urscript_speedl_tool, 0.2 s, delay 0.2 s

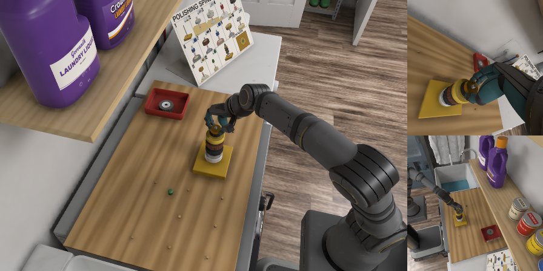R 57 719 634, 1 100 -2, -69 2 72, 25, tips 12 22 104, 20 60 105, 5 58 105. Base. Camera 902, 2 76 64, 100 -3 0

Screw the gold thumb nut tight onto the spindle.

speedl(in_tool([0.002, -0.001, 0.001, -0.02, -0.01, 1.89]), a=5)
rq_move(223)
set_thumb([0.000, 0.000, 0.000])
set_index([0.000, 0.000, 0.000])
set_middle([0.000, 0.000, 0.000])
set_base([0.000, 0.000, 0.00])
